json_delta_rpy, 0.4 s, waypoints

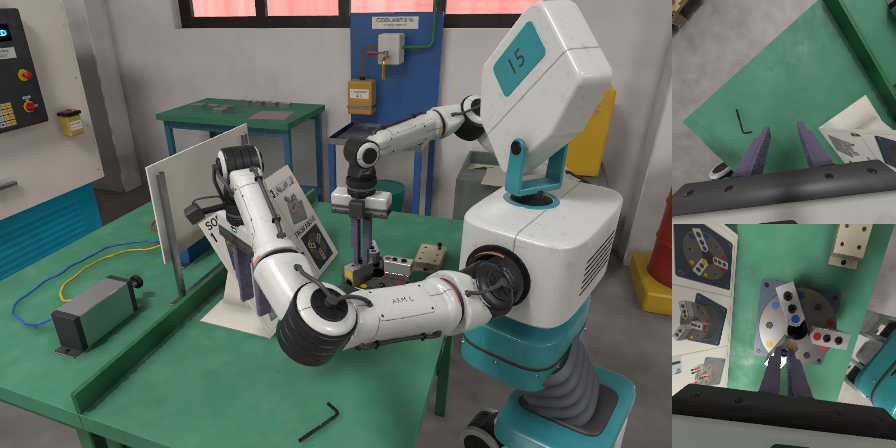R 401 108 136, 0 0 -100, -93 -38 0, 11. L 379 441 198, 0 0 -100, 99 -16 0, 50. Base. Camera -234 885 697, 61 -67 -42, -74 -67 -2

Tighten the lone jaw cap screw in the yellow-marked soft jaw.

{"right": {"position": {"x": 0.9, "y": -1.4, "z": 0.4}, "rotation": {"roll": -0.1, "pitch": 0.0, "yaw": -2.4}, "grip": 0.20}, "left": {"position": {"x": 0.5, "y": -0.8, "z": 0.1}, "rotation": {"roll": 0.1, "pitch": -0.1, "yaw": 0.0}}, "base": {"forward": -0.1, "left": 0.0, "turn_left": 0.0}}
